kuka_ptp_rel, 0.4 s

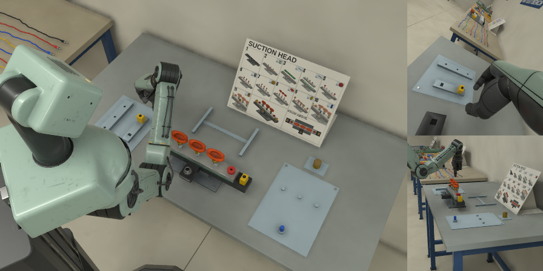R joints -54 27 97 28 -99 -42, 334 532 166, 0 -2 -100, -29 96 -2, 25, tips 19 26 149, 20 87 150, 8 52 89, -13 49 79. Torso joints 730. Base. Camera 104 -464 1326, 24 54 -81, 89 -45 -4

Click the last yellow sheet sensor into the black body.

PTP_REL {A1 -3.50, A2 4.31, A3 -15.73, A4 2.50, A5 6.46, A6 -11.48}
GRIP(25.0)
